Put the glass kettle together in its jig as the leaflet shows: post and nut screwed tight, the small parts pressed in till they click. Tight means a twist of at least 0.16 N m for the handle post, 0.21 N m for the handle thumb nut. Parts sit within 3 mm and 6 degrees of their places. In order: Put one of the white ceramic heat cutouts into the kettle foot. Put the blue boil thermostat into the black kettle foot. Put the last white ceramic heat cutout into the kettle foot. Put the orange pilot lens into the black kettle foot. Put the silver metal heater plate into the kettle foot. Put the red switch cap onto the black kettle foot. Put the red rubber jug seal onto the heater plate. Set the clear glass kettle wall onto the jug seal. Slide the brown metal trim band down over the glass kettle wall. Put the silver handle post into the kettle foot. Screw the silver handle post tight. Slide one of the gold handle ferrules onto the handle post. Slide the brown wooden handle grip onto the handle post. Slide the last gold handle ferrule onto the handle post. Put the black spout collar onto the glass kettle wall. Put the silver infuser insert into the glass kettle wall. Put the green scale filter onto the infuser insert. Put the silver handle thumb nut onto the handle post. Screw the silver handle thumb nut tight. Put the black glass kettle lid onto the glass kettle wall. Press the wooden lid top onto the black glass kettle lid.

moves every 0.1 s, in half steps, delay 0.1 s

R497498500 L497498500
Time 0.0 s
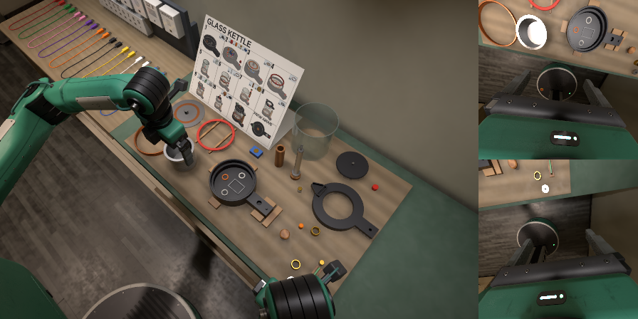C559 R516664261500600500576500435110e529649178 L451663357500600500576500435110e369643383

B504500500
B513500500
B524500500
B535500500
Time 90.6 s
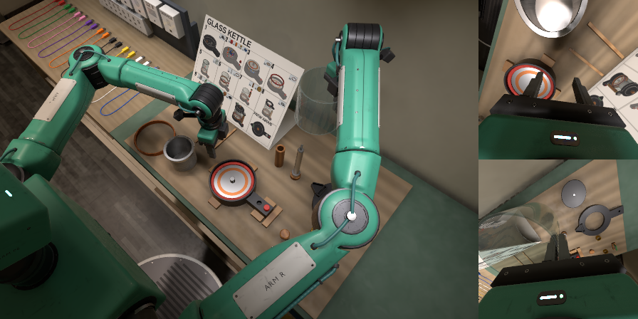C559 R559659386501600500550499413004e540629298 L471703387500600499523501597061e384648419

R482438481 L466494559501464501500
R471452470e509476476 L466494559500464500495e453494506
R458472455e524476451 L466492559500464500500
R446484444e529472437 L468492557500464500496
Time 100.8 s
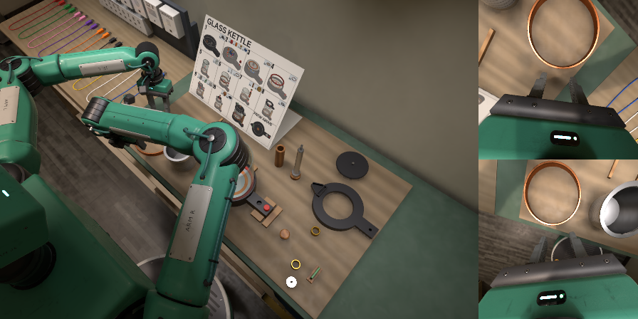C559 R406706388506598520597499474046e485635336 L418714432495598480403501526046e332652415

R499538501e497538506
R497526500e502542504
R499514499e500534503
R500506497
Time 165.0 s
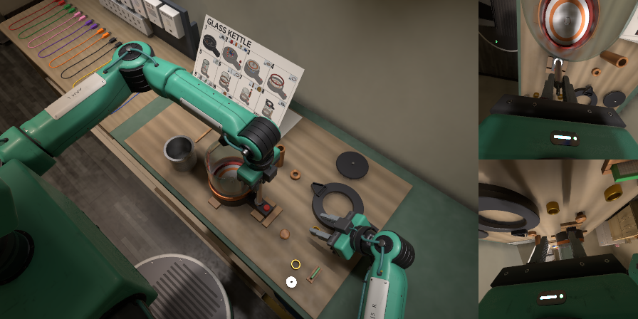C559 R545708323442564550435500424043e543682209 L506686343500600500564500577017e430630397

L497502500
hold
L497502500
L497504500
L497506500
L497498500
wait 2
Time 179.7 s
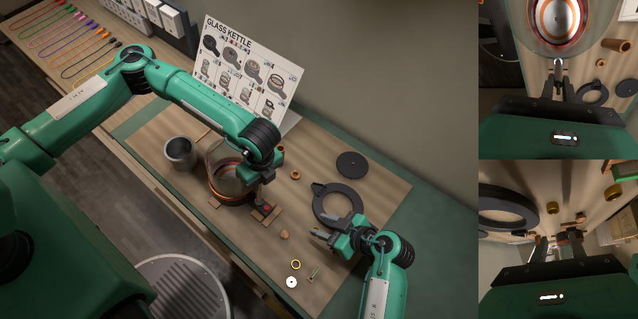C559 R545708323442564550435500424043e543683209 L506687342500600500583500555017e431632397

L497498500500530500500
L497498500500530500500
L497498500500524500500
hold
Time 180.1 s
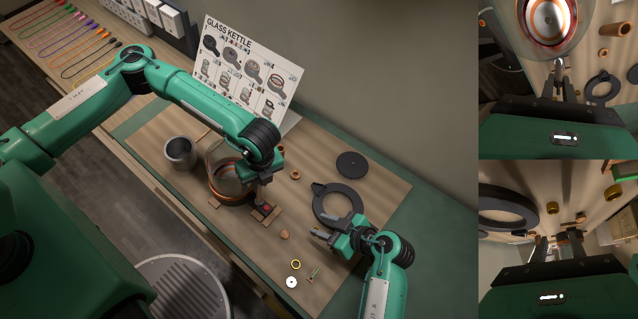C559 R545708323442564550435500424043e543683209 L506687342500600500593500537017e430632397

hold
hold
L497498500500518500500
L497498500500548500500
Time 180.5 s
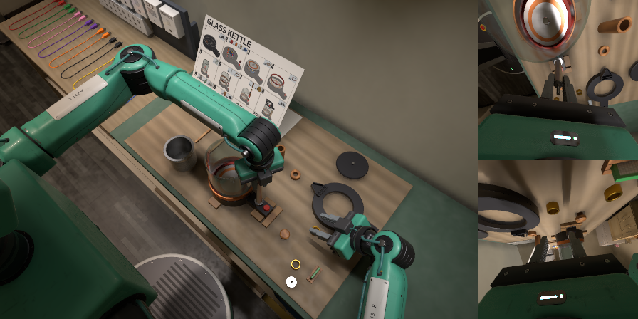C559 R545708323442564550435500424043e543683209 L506687342500600500595500531017e430632397

L497498500500568500500
L497498500500574500500
L497498500500574500500
L497498500500574500500
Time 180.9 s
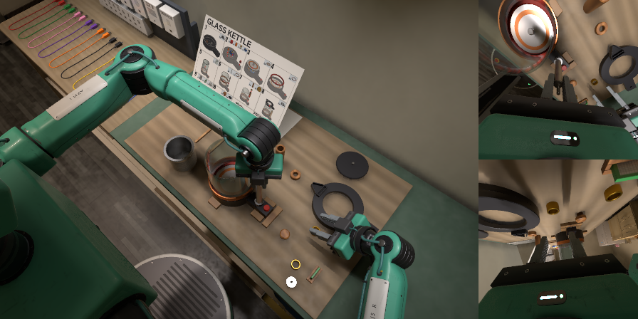C559 R545708323442564550435500424043e543683209 L506687342500600500598500479017e430632397

L497498500500576500500
L497498500500576500500
L497498500501576501500
L497498500503576500500
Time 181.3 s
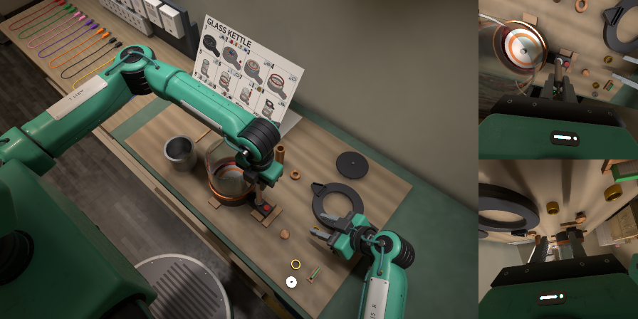C559 R545708323442564550435500424043e543683209 L506687342500600500572500431017e430632397

L497498500500574500500
L497500500500574500500
L497500500500576500500
L497498500500576500500
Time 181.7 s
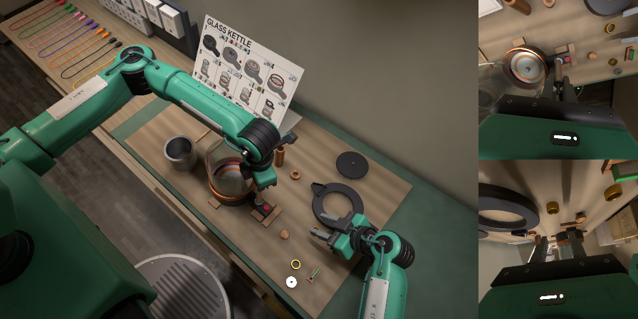C559 R545708323442564550435500424043e543682209 L506687343500600500524500403017e430632397

L497498500500576500500
L497498500500558500500
L497498500500528500500
hold
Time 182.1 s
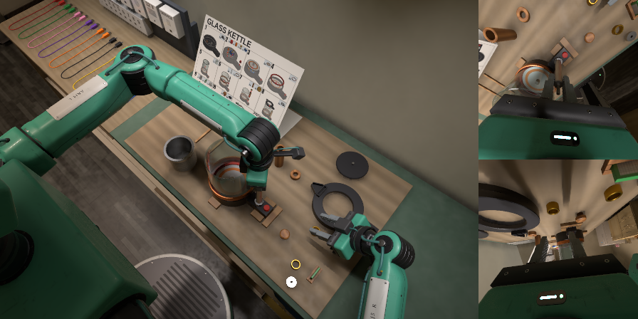C559 R545708323442564550435500424043e543683209 L506687343500600500484500401017e430632398

hold
L497498500500500500514
L497498500500500500511
hold
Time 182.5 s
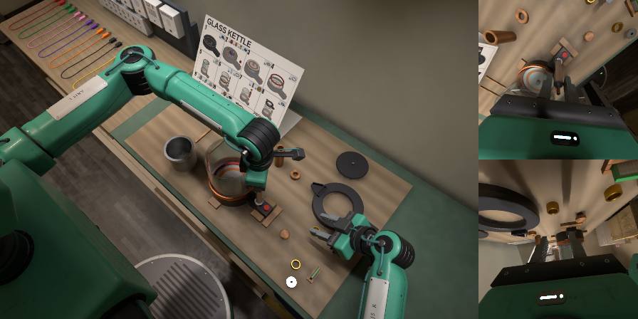C559 R545708323442564550435500424043e543683209 L506687343500600500484500401028e430633398

hold
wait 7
L497498500500486500500
L497498500500462500500
L497498500500444500500
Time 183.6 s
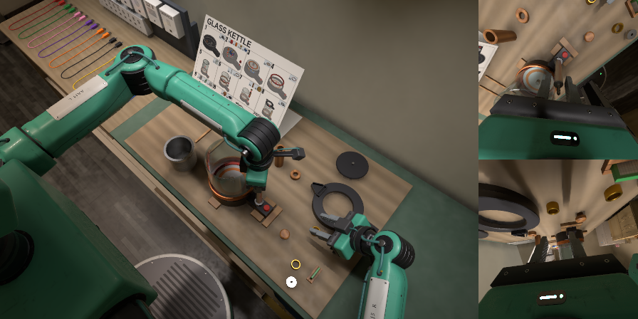C559 R545708323442564550435500424043e543682209 L506687343500600500491500400028e430632397

L499498499501438499500
L499498499501436499500
L496498499499438499500
L497498500499438499500
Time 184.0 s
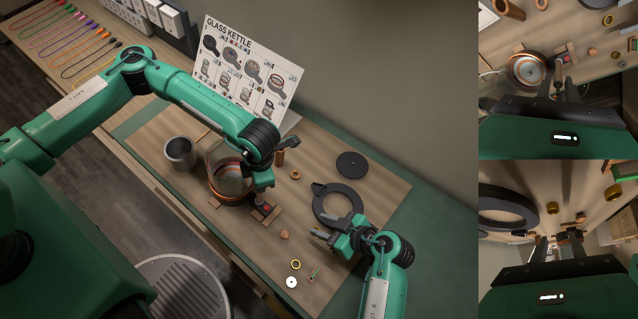C559 R545708323442564550435500424043e543682209 L506687342500600501536501407028e430632397

L497498500500436500500
L497498500500438500500
L499498499500438500500
L497498500500438500500
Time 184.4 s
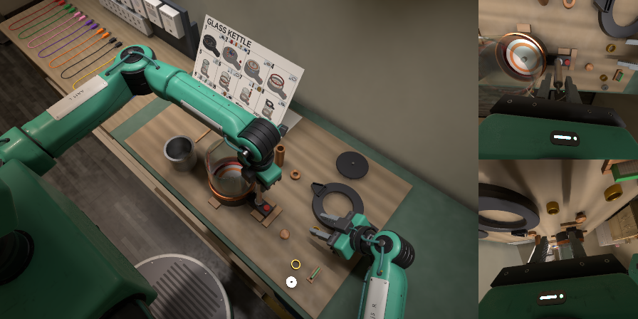C559 R545708323442564550435500424043e543683209 L506687343500600500574500433028e431632397

L497498500501438499500
L497498500500438497500
L496498499499438499500
L496498499500438500500
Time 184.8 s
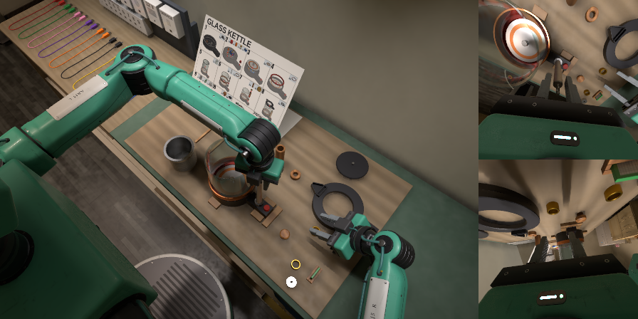C559 R545708323442564550435500424043e543683209 L506687342501600500596499473028e430632397

L497498500500438500500
L497498500500438500500
L496498502500438500500
L497498500501436499500
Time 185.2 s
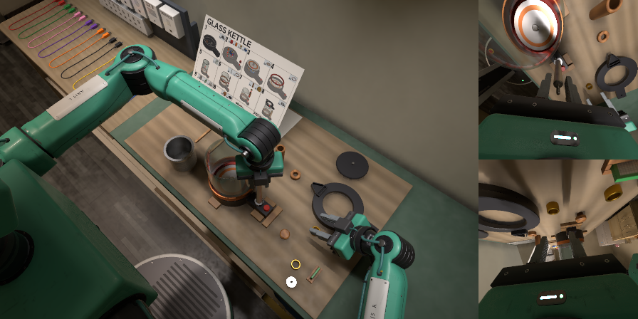C559 R545708323442564550435500424043e543683209 L506687342500600501598500519028e431632397

L497498500501436499500
L497498500499438499500
L497498500499438499500
L497498500500438500500
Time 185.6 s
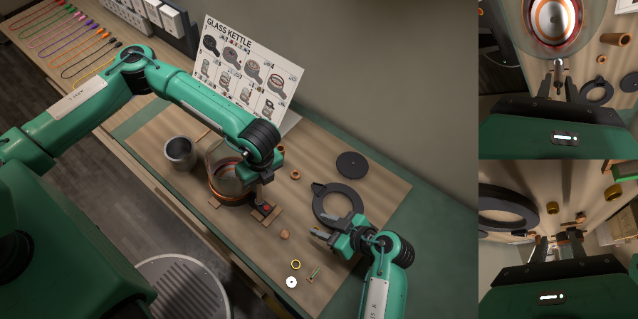C559 R545708323442564550435500424043e543683209 L506687343500600500579499561028e430632397

L497498497500438500500
L497498497500436500500
L497498500501438499500
L497498500501438499500
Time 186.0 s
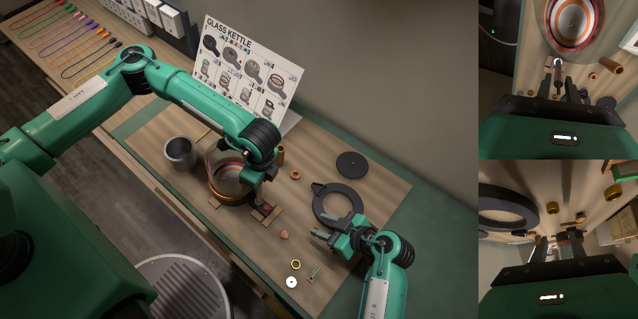C559 R545708323442564550435500424043e543683209 L506687342500600501543500590028e431632397

L497498500500452500500
L497500500500476500500
hold
L496498502
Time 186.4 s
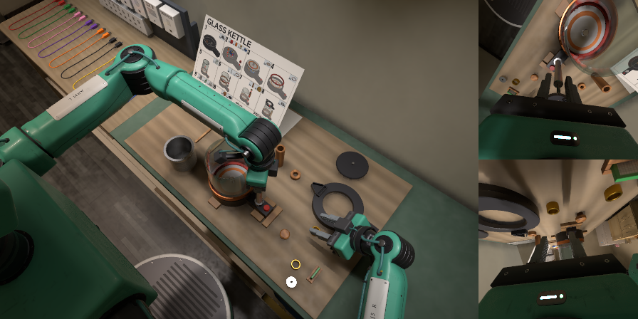C559 R545708323442564550435500424043e543683209 L506687343500600501516499599028e431632397

hold
hold
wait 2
L499498499500500500496
hold
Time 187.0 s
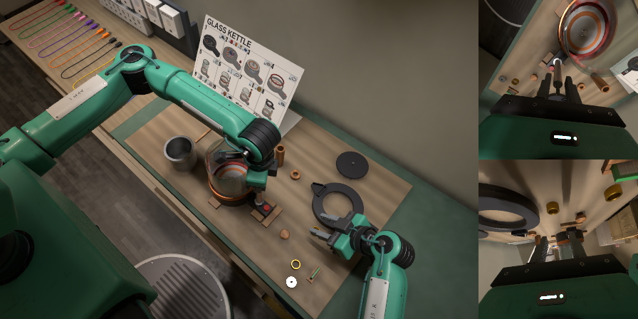C559 R545708323442564550435500424043e543683209 L506687343500600501516499599028e431632397

hold
hold
hold
L497498500500500500496
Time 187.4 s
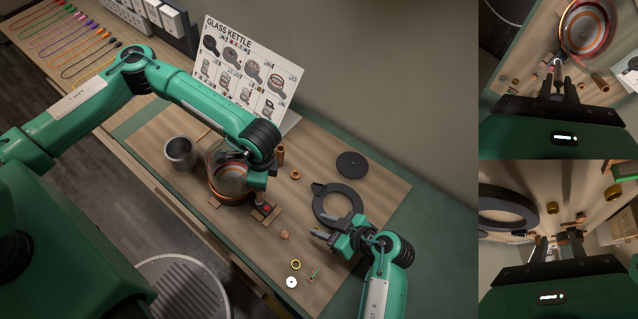C559 R545708323442564550435500424043e543682209 L506687343500600501516499599024e431632397

hold
L497498500499500499496
hold
L496498502500500500496
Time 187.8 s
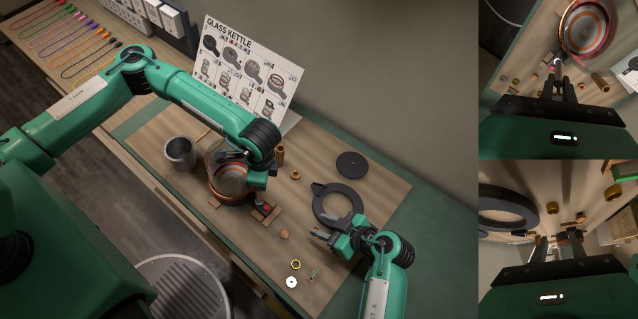C559 R545708323442564550435500424043e543683209 L506687343500600500517500599018e430632397

hold
hold
L497498500
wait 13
L497498500501518499500
L497498500501548499500
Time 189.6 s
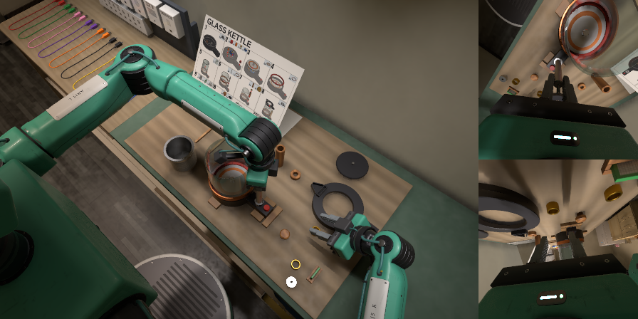C559 R545708323442564550435500424043e543683209 L506687343500600501521499598017e431632397

L497498500500572500500
L497498500500580500500
L496498499500580500500
L497498500500580500500
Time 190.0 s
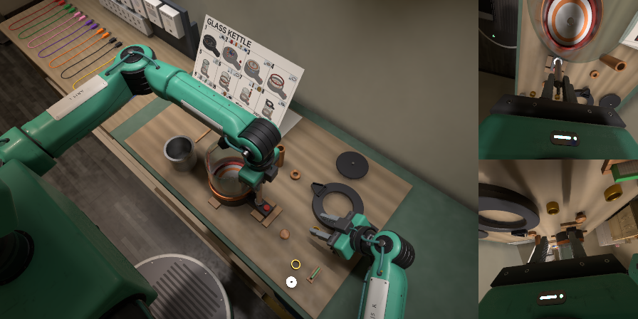C559 R545708323442564550435500424043e543683209 L506687342500600501570499572017e431632397

L497498500500580500500
L496498499500582500500
L497498500500582500500
L497498500500582500500
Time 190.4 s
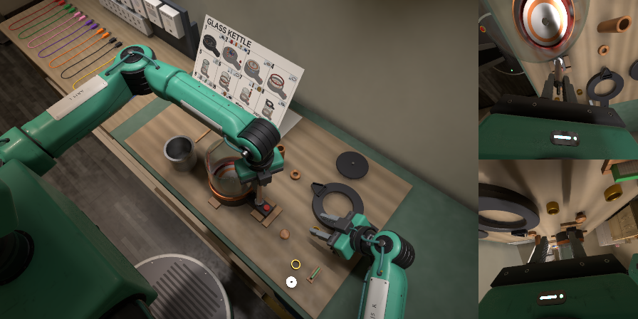C559 R545708323442564550435500424043e543683209 L506687342500600500598500520017e430632397

L496498499500580500500
L497498500500580500500
L497498500501582501500
L497498500501582501500
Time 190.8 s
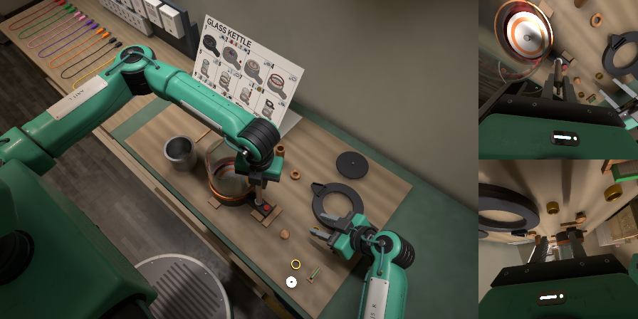C559 R545708323442564550435500424043e543683209 L506687342500600500592500461017e430632397

L497498500500580500500
L496498502500580500500
L497498500500580500500
L497498500500580500500
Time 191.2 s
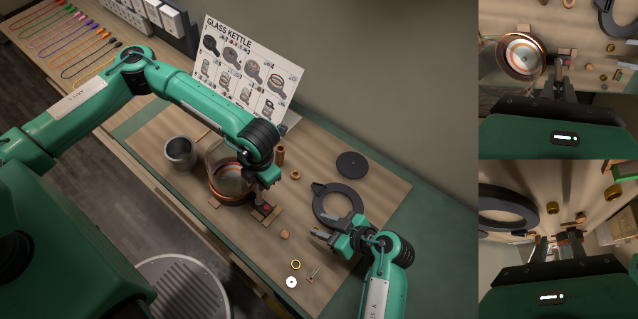C559 R545708323442564550435500424043e543682209 L506687343500600500554500416017e430633398

L496498499500580500500
L497498500500582500500
L497498500501582501500
L497498500501564501500
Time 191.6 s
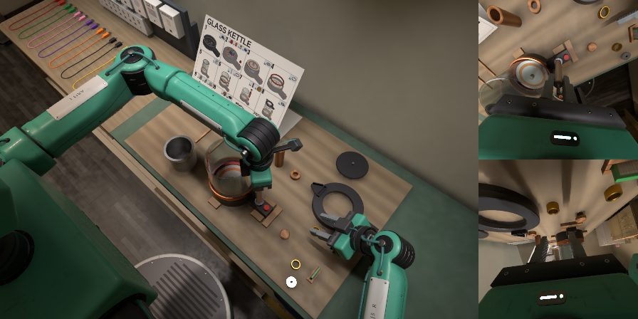C559 R545708323442564550435500424043e543683209 L506687343500600500497500400017e430633398

L496498502500530500500
hold
hold
L497498500500500500515
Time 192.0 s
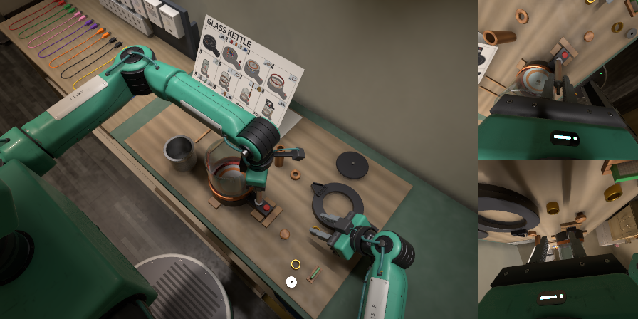C559 R545708323442564550435500424043e543683209 L506687343500600500484500401017e430633398

L497498500500500500511
hold
hold
hold
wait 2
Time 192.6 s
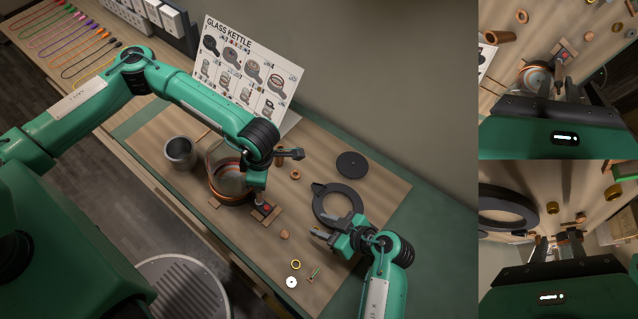C559 R545708323442564550435500424043e543683209 L506687343500600500484500401028e430633398

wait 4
L497498500500486500500
L497498500500462500500
L497498500500444500500
L496498499501438499500
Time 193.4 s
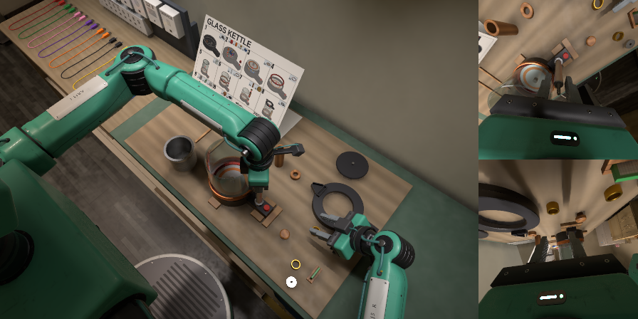C559 R545708323442564550435500424043e543683209 L506687343500600500507500400028e430633398

L497498497501436499500
L499498499499438499500
L499498501499438499500
L496498502500436500500
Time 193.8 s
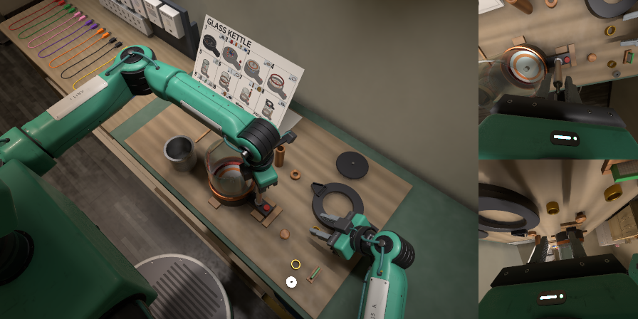C559 R545708323442564550435500424043e543682209 L506687343501600500551500414028e430633398

L497498500500436500500
L499498499500438500500
L497498500501438499500
L496498499501438499500
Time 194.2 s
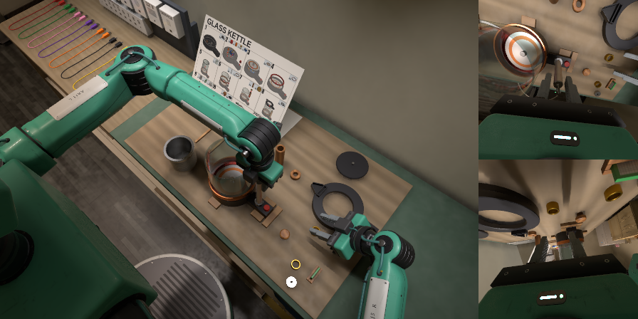C559 R545708323442564550435500424043e543682209 L506687343500600501585500447028e430632397

L496498499499438499500
L497498500499438499500
L499498501500438500500
L497498500500436500500
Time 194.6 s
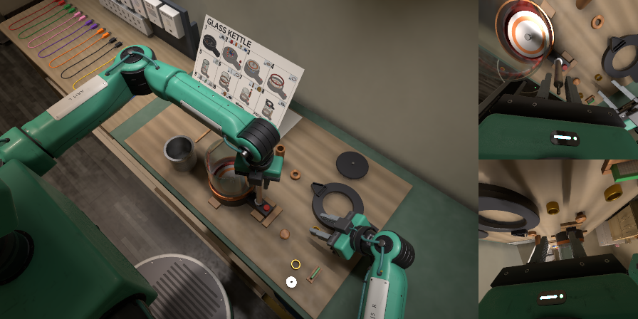C559 R545708323442564550435500424043e543683209 L506687343500600501600500490028e430632397

L497498500500438500500
L496498502501438499500
L497498500501438499500
L496498499499438499500
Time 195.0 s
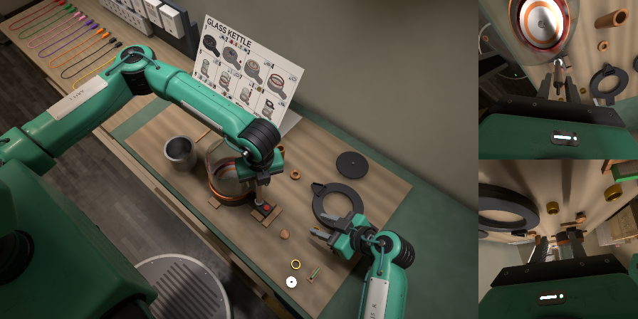C559 R545708323442564550435500424043e543683209 L506687343500600501593499536028e431632397

L496498499499438499500
L497498500500438500500
L499498499500438500500
L499498499500438500500
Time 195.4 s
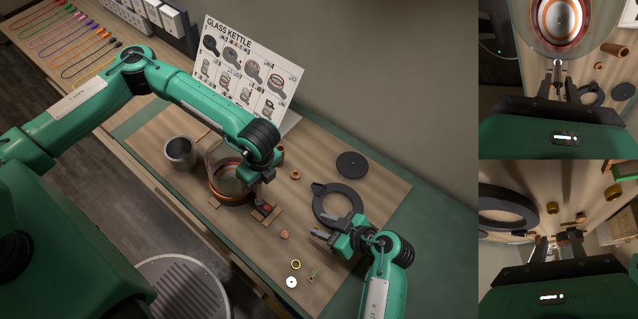C559 R545708323442564550435500424043e543683209 L506687343500600501567500574028e431632397

L497498500501436499500
L497498500501436499500
L497498500500438500500
L497498500500452500500
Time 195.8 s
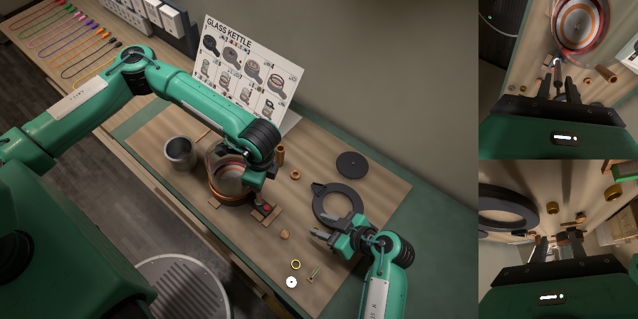C559 R545708323442564550435500424043e543683209 L506687343500600501527499596028e431632397

L496498499500476500500
hold
hold
hold
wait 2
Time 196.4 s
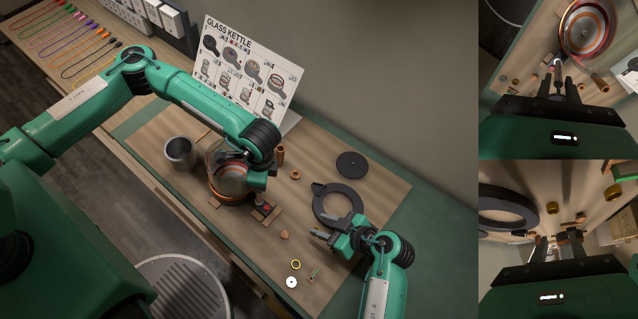C559 R545708323442564550435500424043e543683209 L506687343499600501516499599028e431632397

hold
L497498500500500500496
hold
L497500500499500499496
hold
L497498500501500499496
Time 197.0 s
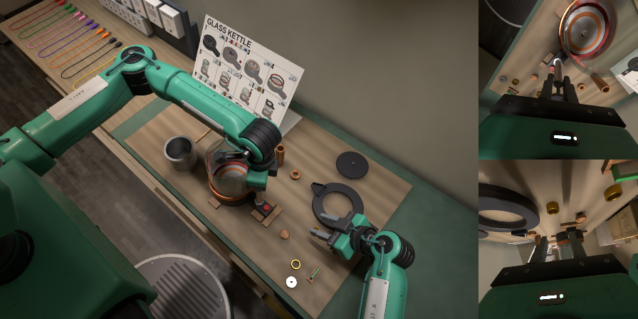C559 R545708323442564550435500424043e543683209 L506687343500600500516500599020e430632397

hold
L499498499500500500496
hold
hold
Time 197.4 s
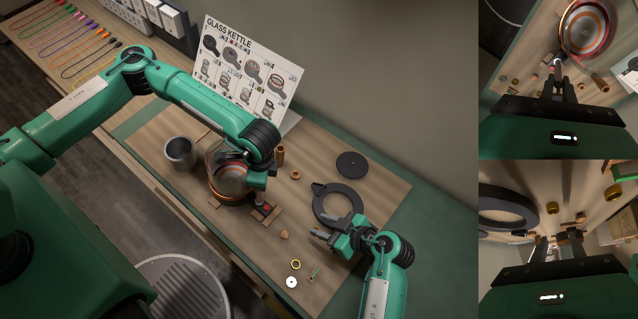C559 R545708323442564550435500424043e543682209 L506687343500600501516499599017e431632397

L497498500
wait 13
L497498500500518500500
L497498500500550500500
L497498500500574500500
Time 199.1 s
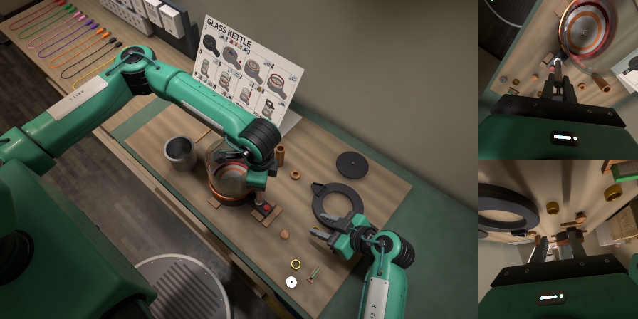C559 R545708323442564550435500424043e543683209 L506687343500600501526499597017e431632397

L497498500500580500500
L497498500500580500500
L497498500500580500500
L497498500500580500500
